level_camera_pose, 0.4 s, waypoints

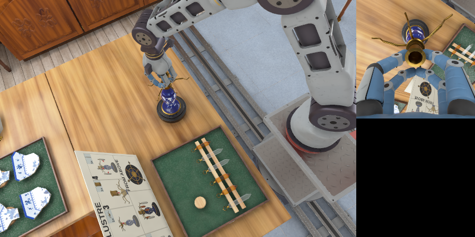R -124 784 544, 0 100 0, 83 0 -56, 20, tips 19 -18 146, 18 18 146, -18 6 141, -18 -6 141. Base. Camera 1037, -7 89 44, 100 8 0
R469696386500600500583500444020t500500500i500500500m500500500r500500500 B500500500

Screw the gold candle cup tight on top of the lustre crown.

R468696387500600500574500433005t500525489i500465482m500479490r500521490
